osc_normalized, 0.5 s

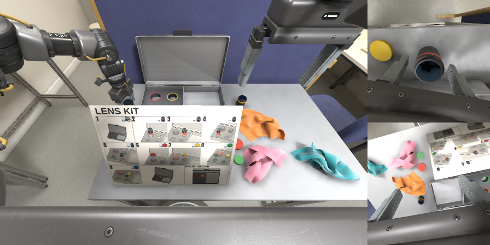R 346 -173 380, 0 0 -100, 0 100 0, 110. L 594 272 42, 0 0 -100, 97 -26 0, 75. Base. Head 0 54. Camera 123 0 546, 58 0 -81, 0 -100 0

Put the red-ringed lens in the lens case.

[0.000, 0.000, 0.000, 0.000, 0.000, 0.000, -1.00, -0.001, 0.001, 0.003, 0.000, 0.000, 0.000, 0.77, 0.000, 0.000, 0.000, 0.000, 0.000]
